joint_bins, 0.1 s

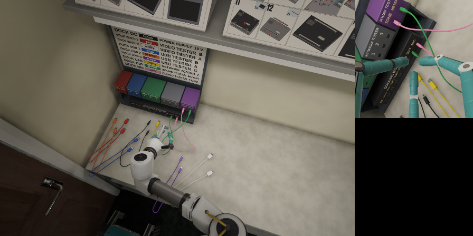R joints 87 45 -117 121 15 -69 -76, 666 -131 183, 79 0 -61, -61 1 -79, 19, tips 0 -16 199, 14 8 200, -14 8 200. Torso joints 464. Base. Camera 300 -313 1097, 44 15 -88, 34 -94 1

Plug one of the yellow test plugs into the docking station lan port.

123 119 128 129 126 118 134 29 128 128 128 128 128 128 128 128 128 128 128 128 128
